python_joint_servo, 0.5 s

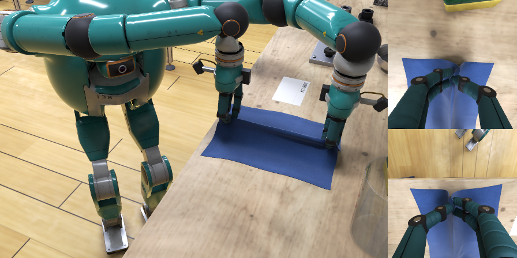R joints 140 6 -75 43 103 -97 -70, 506 191 948, 1 2 -100, -74 68 0, 0, tips 0 -6 142, 12 7 145, -12 7 145. L joints 129 62 -89 44 -76 99 -33, 661 361 947, -1 0 -100, 73 -68 -1, 0, tips 0 7 143, 12 -7 145, -12 -7 145. Torso joints 344. Camera 1165 -131 1505, -73 26 -63, 35 94 -1
right.servo_j([2.443, 0.109, -1.317, 0.748, 1.798, -1.685, -1.215])
right.gripper.move(0.000)
right.move_thumb(0.000, -0.006, 0.142)
right.move_index(0.012, 0.007, 0.145)
right.move_middle(-0.012, 0.007, 0.145)
left.servo_j([2.245, 1.080, -1.560, 0.767, -1.319, 1.721, -0.574])
left.gripper.move(0.000)
left.move_thumb(0.000, 0.007, 0.143)
left.move_index(0.012, -0.007, 0.145)
left.move_middle(-0.012, -0.007, 0.145)
torso.move(0.344)

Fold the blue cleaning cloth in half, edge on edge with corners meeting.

right.servo_j([2.408, 0.102, -1.322, 0.764, 1.783, -1.667, -1.204])
right.gripper.move(0.025)
right.move_thumb(0.000, -0.025, 0.145)
right.move_index(0.012, 0.024, 0.146)
right.move_middle(-0.012, 0.024, 0.146)
left.servo_j([2.209, 1.103, -1.557, 0.824, -1.319, 1.680, -0.549])
left.gripper.move(0.024)
left.move_thumb(0.000, 0.025, 0.145)
left.move_index(0.012, -0.023, 0.146)
left.move_middle(-0.012, -0.024, 0.146)
